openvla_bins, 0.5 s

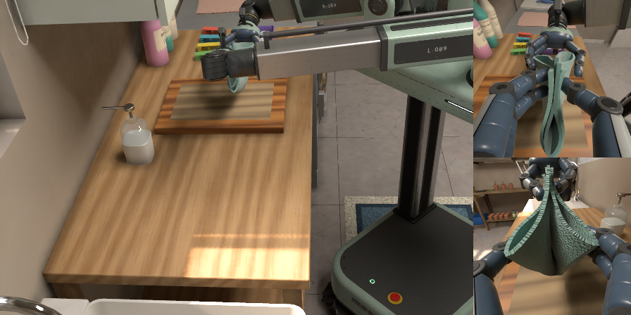R 8 -302 1779, -17 70 -69, -98 -5 20, 75, tips 0 -50 146, 12 42 147, -12 43 147. L -13 -287 1689, 16 -28 95, 99 2 -17, 10, tips 0 17 146, 12 -9 147, -12 -10 147. Camera 1051, -9 -78 -62

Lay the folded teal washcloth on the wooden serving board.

128 127 129 128 128 128 119 128 133 128 128 122 128 128 122 128 128 128 128 128 128 128 1 128 128 128 128 128 128 128 128 128
